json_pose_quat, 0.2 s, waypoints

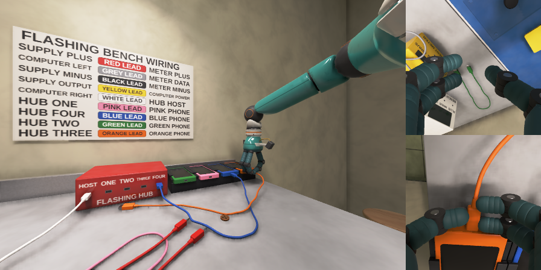R 398 -581 35, 0 2 -100, 21 98 2, 7, tips 0 -13 129, 12 11 130, -12 11 131. L 335 436 235, 19 9 -98, -44 90 0, 24, tips 0 21 146, 12 -20 147, -12 -20 147. Base. Head -45 0. Camera 161 -63 187, 71 -71 0, -71 -71 0
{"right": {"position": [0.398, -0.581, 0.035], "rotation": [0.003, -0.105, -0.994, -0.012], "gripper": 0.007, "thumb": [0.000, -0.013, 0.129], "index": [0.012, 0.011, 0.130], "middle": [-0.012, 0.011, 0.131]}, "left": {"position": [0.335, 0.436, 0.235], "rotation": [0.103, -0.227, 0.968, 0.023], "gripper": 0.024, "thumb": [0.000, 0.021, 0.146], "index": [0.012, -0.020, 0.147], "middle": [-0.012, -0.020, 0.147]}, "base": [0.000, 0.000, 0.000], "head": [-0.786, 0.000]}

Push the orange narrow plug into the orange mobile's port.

{"right": {"position": [0.399, -0.581, 0.035], "rotation": [0.000, -0.105, -0.994, -0.012], "gripper": 0.000, "thumb": [0.000, -0.005, 0.125], "index": [0.012, 0.005, 0.128], "middle": [-0.012, 0.004, 0.128]}, "left": {"position": [0.336, 0.436, 0.235], "index": [0.012, -0.019, 0.147]}}
